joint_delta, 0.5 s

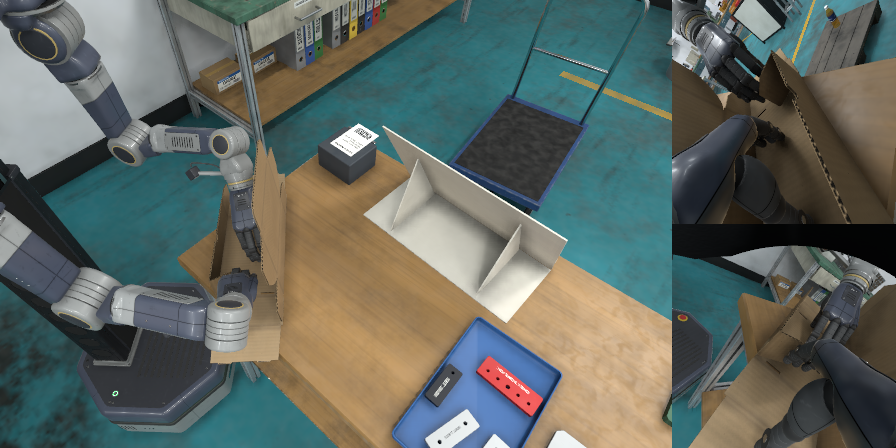R joints 9 28 6 72 39 -116 -104, 442 -175 882, -3 10 -99, -21 97 11, 96, tips 15 -12 123, 20 101 125, 4 106 125, -13 106 121, -28 104 102. L joints 3 14 -20 90 35 -77 -68, 448 17 865, 18 0 -98, -14 99 -2, 96, tips 16 12 122, 20 -100 126, 4 -106 125, -13 -107 122, -28 -104 102. Torso joints 660. Base. Camera 667 -589 1708, -2 61 -79, 100 3 0

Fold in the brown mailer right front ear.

R526500484504511499508500t500500500i501505499m500501501r500501501l499500500 L500497499492497505496489t502496501i502509502m500500500r500500500l500500500 T499 B500500500
